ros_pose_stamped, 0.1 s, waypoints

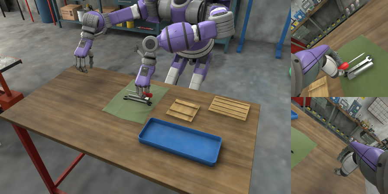R 624 -233 978, 0 0 -100, 99 14 0, 30, tips 15 24 124, 21 70 125, 4 69 125, -12 70 122. L 586 71 914, -19 -2 -98, -97 -12 19, 16, tips 15 -31 124, 23 -62 125, 6 -61 125, -10 -43 56. Base. Camera 1262 553 1510, -65 -46 -60, -55 84 -4
right_pose: {position: {x: 0.6240, y: -0.2334, z: 0.9775}, orientation: {x: 0.654, y: 0.756, z: -0.001, w: 0.000}}
right_gripper: {position: 0.0300}
right_thumb: {thumb_x: 0.0150, thumb_y: 0.0242, thumb_z: 0.1244}
right_index: {index_x: 0.0210, index_y: 0.0696, index_z: 0.1254}
right_middle: {middle_x: 0.0041, middle_y: 0.0689, middle_z: 0.1253}
right_ring: {ring_x: -0.0124, ring_y: 0.0702, ring_z: 0.1217}
left_pose: {position: {x: 0.5861, y: 0.0713, z: 0.9138}, orientation: {x: 0.746, y: -0.659, z: -0.067, w: 0.071}}
left_gripper: {position: 0.0159}
left_thumb: {thumb_x: 0.0153, thumb_y: -0.0308, thumb_z: 0.1240}
left_index: {index_x: 0.0232, index_y: -0.0617, index_z: 0.1251}
left_middle: {middle_x: 0.0065, middle_y: -0.0615, middle_z: 0.1253}
left_ring: {ring_x: -0.0100, ring_y: -0.0426, ring_z: 0.0557}
base: {forward: 0.0000, left: 0.0000, turn_left: 0.000}

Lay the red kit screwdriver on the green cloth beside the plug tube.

right_pose: {position: {x: 0.6233, y: -0.2333, z: 0.9784}, orientation: {x: 0.654, y: 0.756, z: -0.001, w: 0.000}}
right_gripper: {position: 0.0299}
right_thumb: {thumb_x: 0.0151, thumb_y: 0.0239, thumb_z: 0.1244}
right_index: {index_x: 0.0210, index_y: 0.0697, index_z: 0.1254}
right_middle: {middle_x: 0.0041, middle_y: 0.0688, middle_z: 0.1254}
left_pose: {position: {x: 0.5946, y: 0.0499, z: 0.9081}, orientation: {x: 0.744, y: -0.663, z: -0.058, w: 0.062}}
left_gripper: {position: 0.0018}
left_thumb: {thumb_x: 0.0161, thumb_y: -0.0421, thumb_z: 0.1212}
left_index: {index_x: 0.0224, index_y: -0.0562, index_z: 0.1240}
left_middle: {middle_x: 0.0062, middle_y: -0.0557, middle_z: 0.1231}
left_ring: {ring_x: -0.0100, ring_y: -0.0426, ring_z: 0.0556}
base: {forward: 0.0004, left: -0.0004, turn_left: 0.000}
